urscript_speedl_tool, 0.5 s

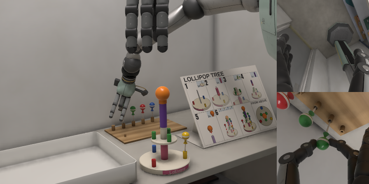R -90 445 1613, -23 88 42, -30 34 -89, 19, tips 0 -20 144, 23 89 140, 0 17 145, -23 94 136. L 22 56 626, 0 100 0, 15 0 99, 126, tips 0 76 145, 23 -74 147, 0 -74 147, -23 -74 147. Base. Camera 562, -1 23 97, 100 4 0

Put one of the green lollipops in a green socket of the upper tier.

speedl(in_tool([0.019, 0.096, -0.147, 0.05, 0.06, 0.16]), a=5) # right
rq_move(246) # right
set_thumb([0.000, -0.002, 0.005]) # right
set_index([0.000, -0.007, 0.006]) # right
set_middle([0.000, 0.004, 0.004]) # right
set_ring([0.000, -0.004, 0.002]) # right
speedl(in_tool([0.000, 0.000, 0.000, 0.00, 0.00, 0.00]), a=5) # left
rq_move(0) # left
set_thumb([0.000, 0.000, 0.000]) # left
set_index([0.000, 0.000, 0.000]) # left
set_middle([0.000, 0.000, 0.000]) # left
set_ring([0.000, 0.000, 0.000]) # left
set_base([0.000, 0.000, 0.000])
